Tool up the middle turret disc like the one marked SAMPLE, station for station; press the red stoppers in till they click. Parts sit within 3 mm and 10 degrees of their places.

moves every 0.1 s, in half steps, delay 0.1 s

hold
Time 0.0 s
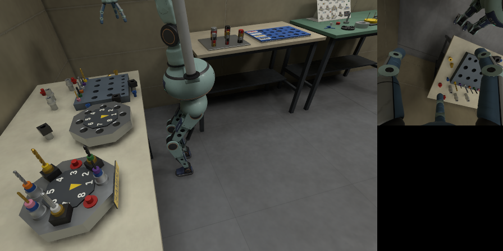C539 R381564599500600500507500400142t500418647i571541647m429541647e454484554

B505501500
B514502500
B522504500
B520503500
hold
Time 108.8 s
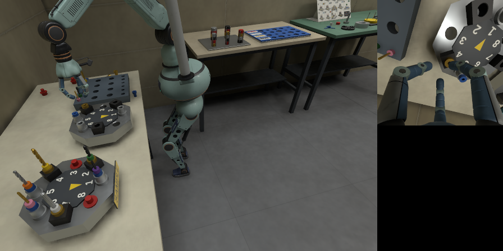C539 R372607444501600496520496402039t500473647i524514647m476514647e422505506

R498510605503504499500t500499500
R497512602
R496512604503504499500
R496512604
R498512605502502501500
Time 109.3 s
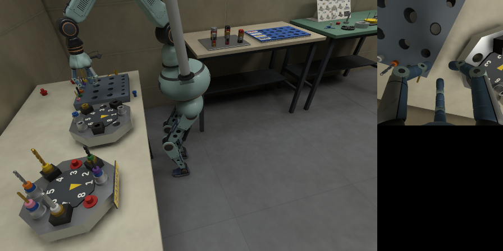C539 R371610475501600496516496401040t500472647i524514647m476514647e426496521

R498512605504504502500
R498512605
R496512604503504499500
R497512602503504499500
R497512602
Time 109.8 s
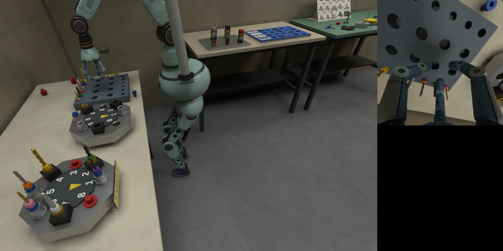C539 R371613504501600497513497401040t500472647i524514647m476514647e428492532

R498512603504504502500
R497510602
R497510602503504499500
R496514604503504499500
R495514606
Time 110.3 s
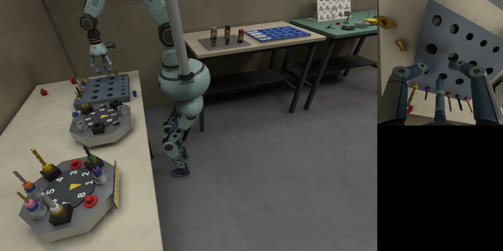C539 R370616532501600498510498401040t500472647i524514647m476514647e430490541

R496516604504502502500
R497518602
R497520602503502499500
R495524597503502499500
R496528575
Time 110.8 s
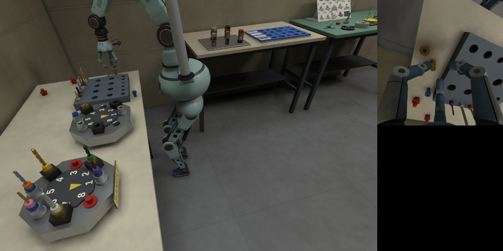C539 R369621561500600499508499400040t500472647i524514647m476514647e426492550

R497528549
R500522524
R498514508
R500506500
hold
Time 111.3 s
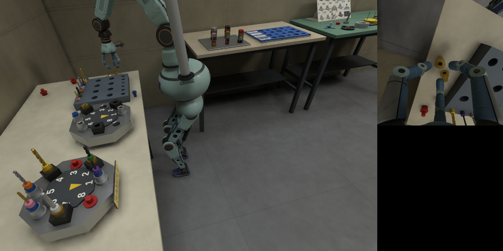C539 R369627570500600500508500400040t500472647i524514647m476514647e421495555

R500500500
hold
R500502500
R500512500
R500522500
R499530502
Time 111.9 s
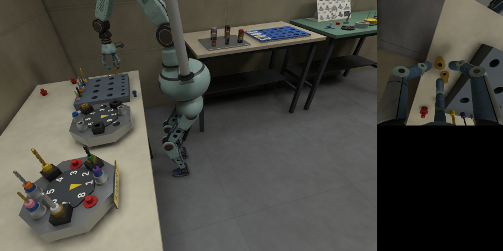C539 R369628570500600500508500400040t500472647i524514647m476514647e420496555

R499532502
R500528500
R500520500
R500510500
hold
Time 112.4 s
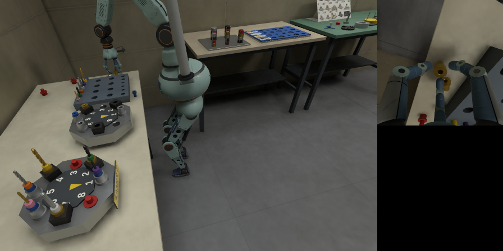C539 R369635570500600500508500400040t500472647i524514647m476514647e415499556

hold
Rt500505500i495497500m505497500
hold
Rt500505500m505497500
Rt500505500i495497500m505497500
Rt500505500i495497500m505497500
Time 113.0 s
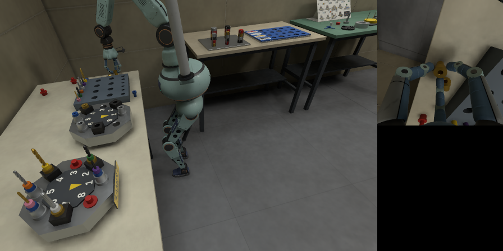C539 R369635570500600500508500400030t500477647i520512647m480511647e414499556

Rt500505500i495497500m505497500
Rt500500499i499500500m505497500
Rt500505497i493496496m507496496
Rt500514494i482490490m517491490
Rt500520490i475485484m523487484
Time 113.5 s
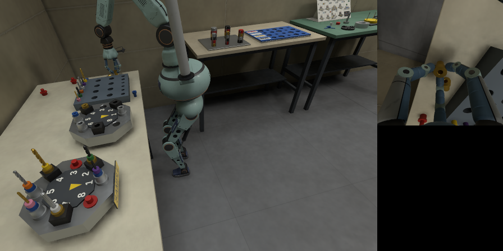C539 R369635570500600500508500400023t500480646i518510647m484509647e414499556

Rt500516493i480488488m518490489
hold
R501496498m517491490
R502476492i481487488
R507454481
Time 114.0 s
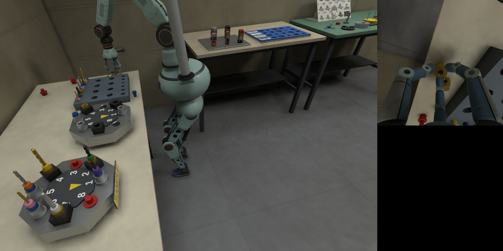C539 R369635570500600500508500400021t500481646i517510647m485508646e415499556

R515446454
R524448425t500516492i480486487m519490489
R529456410t500518491i477485485m521489487
R531466404t500520490i475483483m523488485
R532474402t500521489i474483482m524487484
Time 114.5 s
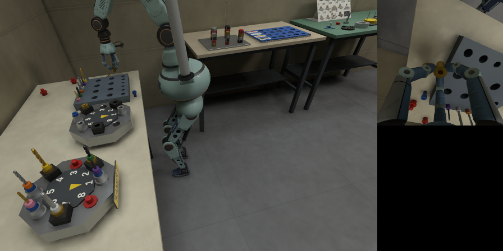C539 R374622553500600501508501400020t500481646i517510647m485508646e427491549

R531478404
R531482400
R531482400
R531484400
R531484400
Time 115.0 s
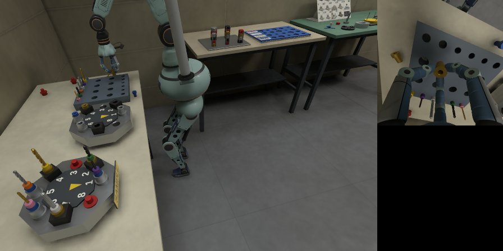C539 R383616526500600501508501400020t500481646i517510647m486508646e437487541

R531484400
R531484400
R530484402
R531484400i474482482
R531484400
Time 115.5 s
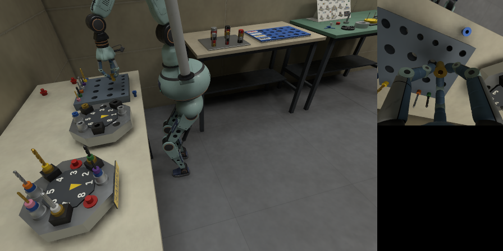C539 R391611499500600501508501400020t500481646i517510647m486508646e441487536

R531484400
R530484397
R532486398
R530486397
R529488399
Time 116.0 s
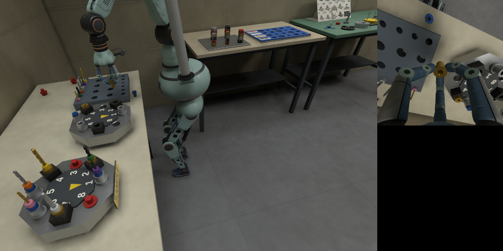C539 R399607472500600501508501400020t500481646i517510647m486508646e440488527

R531492400
R531498404
R523506422i474481481m523488485
R515514448
R508516473
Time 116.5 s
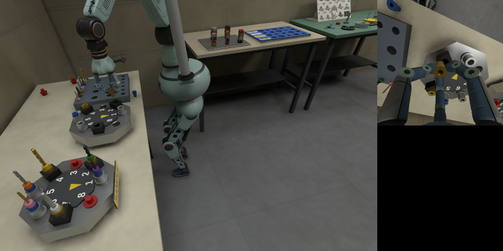C539 R407607448500600501508501400020t500481646i517509647m486508646e439493513

R502512492
R500506500
hold
hold
hold
R498506499
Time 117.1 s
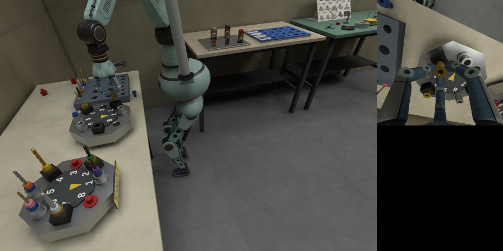C539 R407609446500600500508500400020t500481646i517509647m486508646e438495510

R498514499501500498500
R498518499
R498520499
R500526500
R500532500
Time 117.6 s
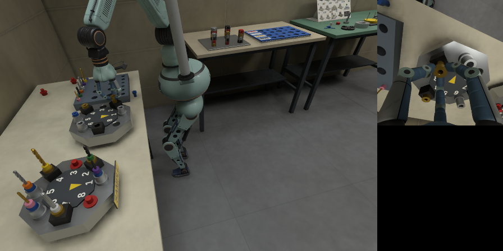C539 R407613446501600500508500400020t500481646i517509647m486508646e436496508

R500522500
hold
hold
Rt500511495i486490492m512493494
Rt500499500i500499500m501500500
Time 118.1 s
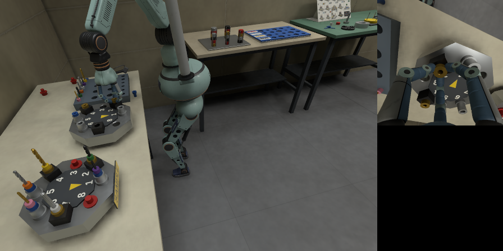C539 R407617446501600500508500400020t500481646i517509646m486508646e435498506

Rt500498500i502501500m498501500
Rt500496500i504502500m497502500
Rt500492500i507504500m491505500
Rt500491500i507505500m490506500
Rt500491500m492505500
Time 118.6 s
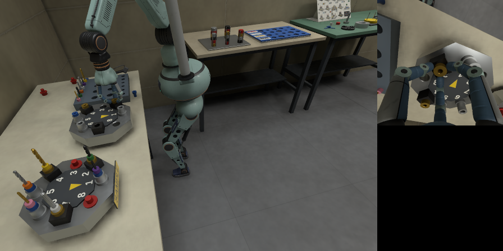C539 R407617446501600500508500400032t500475646i522512647m481511646e435498506

Rt500497500i502502500m495503500
R499490502t500501500m499501500
R501470503t500503500i499500500
R505460522500496500500m501499500
R510464553500486500500
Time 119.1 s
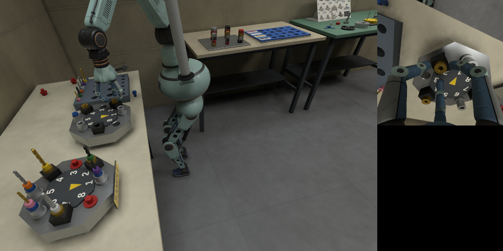C539 R407613447501600500508500400042t500471646i525515647m475515646e436497507

R514480579500476500500
R518502590501468498500
R518518590503462499500
R516524589503460499500
R518528590503458499500
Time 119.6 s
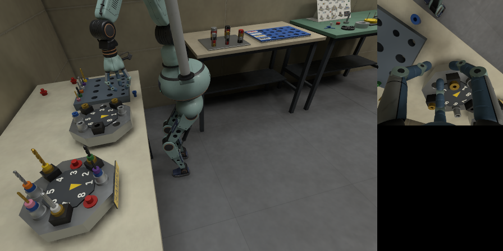C539 R411612469501600500535500406041t500472646i525515647m475514646e441489522

R518532590502460496500
R517534587502464496500
R515538582503470499500
R514538566502478501500
R509536546502488501500
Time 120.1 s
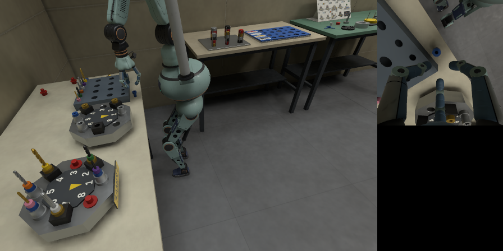C539 R416621492503600502564500423041t500472646i525515647m475514646e443487530

R505530527
R502522510
R500510500500500500500
hold
R500500500
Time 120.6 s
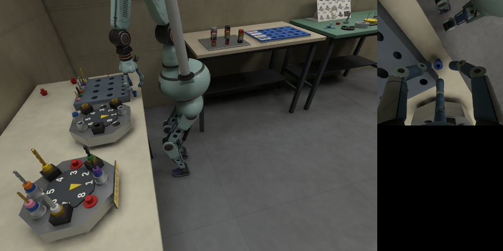C539 R417627497503600502567500425041t500472646i525515647m475514646e440488529

hold
hold
R501512498
R501524498
R499530497
R498532499
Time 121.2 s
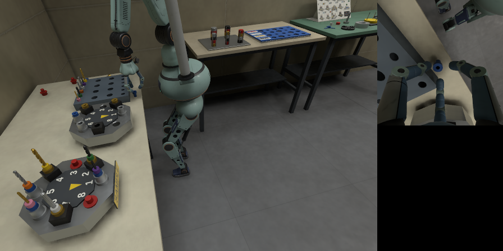C539 R417631496502600502567500425041t500472646i525515647m475514646e438489527

R500528500
R502522501
hold
hold
R500500500
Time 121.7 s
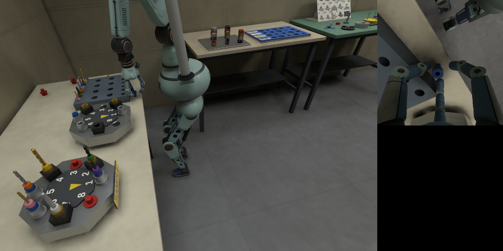C539 R417636496503600502566500425041t500472646i525515647m475514646e433492521

hold
Rt500505500i495497500m504498500
Rt500503500i498499500m501500500
Rt500506498i492495497m508496498
Rt500505500i496497500m503498500
Rm503498501
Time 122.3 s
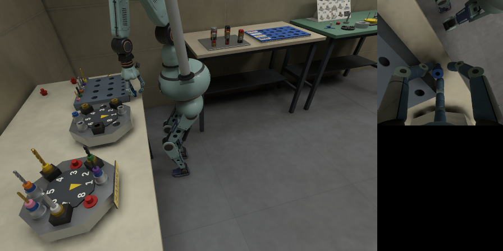C539 R417636496502600502566500425031t500476646i520512646m480512645e433492521

Ri498499501m502499501
Rt500504501i497498501m503498501
Rt500502500i499499500m502499500
Rt500506497i492495496m508495496
Rt500511494i486492492m515491492
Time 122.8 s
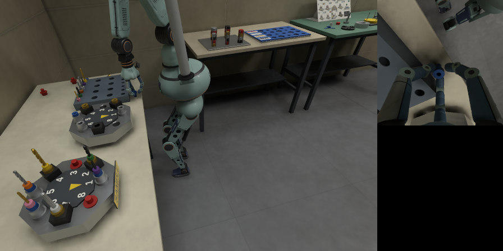C539 R417636496502600502566500425023t500481647i517509647m482511647e433492521

Rt500509496i489494494m512493494
Rt500509496m511492494
hold
Rm511491494
hold
hold
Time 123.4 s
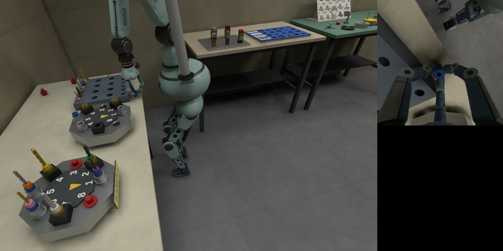C539 R417636496502600502566500425018t500482646i513507644m484510646e433492521

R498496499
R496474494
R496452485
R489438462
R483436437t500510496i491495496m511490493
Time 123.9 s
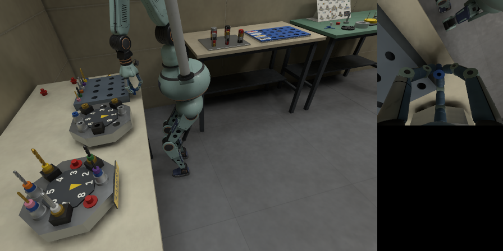C539 R417631495502600502567500425017t500482646i513507644m484510646e437490525

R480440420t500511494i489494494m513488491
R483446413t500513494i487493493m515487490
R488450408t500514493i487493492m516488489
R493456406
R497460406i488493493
